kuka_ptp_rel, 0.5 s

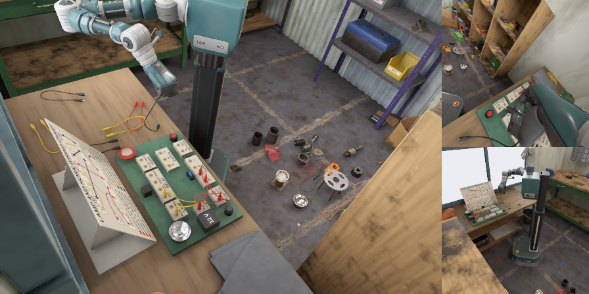R joints 63 69 -61 140 90 -63 -3, 335 -87 1024, -3 0 -100, 30 95 -1, 0, tips 18 35 106, 19 55 108, 6 45 63, -10 43 56, -22 42 51. Torso joints 723. Base. Camera 1211 182 1791, -67 -3 -74, -19 97 14

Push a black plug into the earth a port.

PTP_REL {A1 -3.04, A2 -12.54, A3 -7.35, A4 0.14, A5 -37.54, A6 -7.75, A7 15.39}
GRIP(0.0)
